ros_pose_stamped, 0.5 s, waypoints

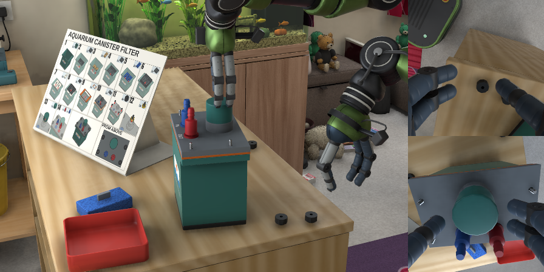R 637 -10 265, 0 0 -100, -14 99 0, 65, tips 0 -42 146, 12 41 147, -12 40 147. L 403 94 121, 1 0 -100, 87 50 0, 40, tips 0 30 146, 12 -28 146, -12 -28 147. Base. Camera 666 1128 672, 0 -92 -40, -100 0 -2
right_pose: {position: {x: 0.6367, y: -0.0099, z: 0.2655}, orientation: {x: 0.068, y: -0.998, z: 0.001, w: 0.000}}
right_gripper: {position: 0.0648}
right_thumb: {thumb_x: 0.0000, thumb_y: -0.0416, thumb_z: 0.1458}
right_index: {index_x: 0.0115, index_y: 0.0406, index_z: 0.1469}
right_middle: {middle_x: -0.0115, middle_y: 0.0401, middle_z: 0.1467}
left_pose: {position: {x: 0.4027, y: 0.0943, z: 0.1209}, orientation: {x: 0.502, y: 0.865, z: 0.001, w: 0.003}}
left_gripper: {position: 0.0401}
left_thumb: {thumb_x: 0.0000, thumb_y: 0.0295, thumb_z: 0.1458}
left_index: {index_x: 0.0115, index_y: -0.0276, index_z: 0.1465}
left_middle: {middle_x: -0.0115, middle_y: -0.0276, middle_z: 0.1466}
base: {forward: 0.0000, left: 0.0000, turn_left: 0.000}

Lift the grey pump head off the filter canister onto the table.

right_pose: {position: {x: 0.6370, y: -0.0106, z: 0.2112}, orientation: {x: 0.072, y: -0.997, z: -0.001, w: -0.001}}
right_gripper: {position: 0.0712}
right_thumb: {thumb_x: 0.0000, thumb_y: -0.0447, thumb_z: 0.1458}
right_index: {index_x: 0.0115, index_y: 0.0437, index_z: 0.1472}
right_middle: {middle_x: -0.0115, middle_y: 0.0437, middle_z: 0.1467}
left_pose: {position: {x: 0.4027, y: 0.0945, z: 0.1209}, orientation: {x: 0.501, y: 0.865, z: 0.001, w: 0.003}}
left_gripper: {position: 0.0407}
left_thumb: {thumb_x: 0.0000, thumb_y: 0.0299, thumb_z: 0.1456}
left_index: {index_x: 0.0115, index_y: -0.0284, index_z: 0.1465}
left_middle: {middle_x: -0.0115, middle_y: -0.0282, middle_z: 0.1466}
base: {forward: 0.0000, left: -0.0002, turn_left: 0.000}
